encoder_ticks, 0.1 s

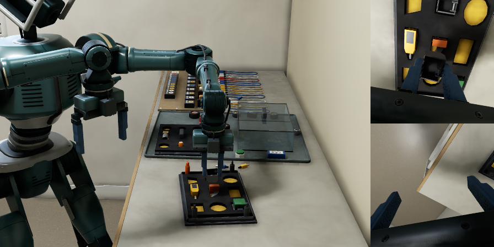R joints 111 22 -92 87 -71 97 -114, 465 -64 269, 0 0 -100, 0 100 0, 110. L joints 92 47 -98 88 92 -83 -3, 513 266 93, -1 0 -100, 69 73 -1, 32. Torso joints 357. Base. Camera 1443 -708 772, -68 63 -37, 68 73 0
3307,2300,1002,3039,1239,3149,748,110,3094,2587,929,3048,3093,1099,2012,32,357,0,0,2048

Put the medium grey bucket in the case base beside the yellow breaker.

3308,2300,1002,3039,1239,3149,748,110,3095,2502,915,3008,3103,1119,2090,0,356,0,0,2048
